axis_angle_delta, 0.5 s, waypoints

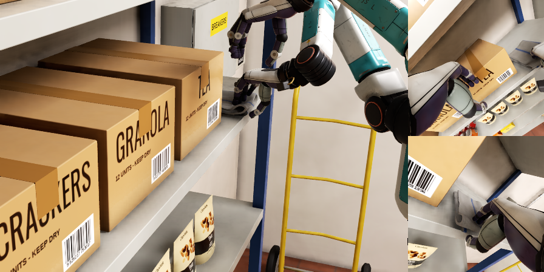R 356 -345 1337, 17 -37 -91, 37 -84 40, 39, tips 15 21 122, 21 74 123, 4 75 123, -13 74 120, -28 75 108. L 475 -120 1526, 10 -11 -99, -64 76 -15, 49, tips 15 -16 122, 21 -79 123, 4 -80 123, -12 -80 119, -28 -81 106. Camera 1100 908 1804, -42 -84 -35, -90 44 3

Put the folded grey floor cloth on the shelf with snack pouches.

right position: -0.5 0.1 0.3; rotation: 0.53 0.85 -0.01 0.1; gripper: 2.4; thumb: 0.0 0.7 0.0; index: 0.0 -0.9 0.0; middle: 0.0 -1.0 0.0; ring: 0.0 -0.9 0.0; little: 0.0 -0.7 0.0
left position: 0.0 0.0 0.0; gripper: 4.9; thumb: 0.0 0.0 0.0; index: 0.0 0.0 0.0; ring: 0.0 0.0 0.0; little: 0.0 0.0 0.0
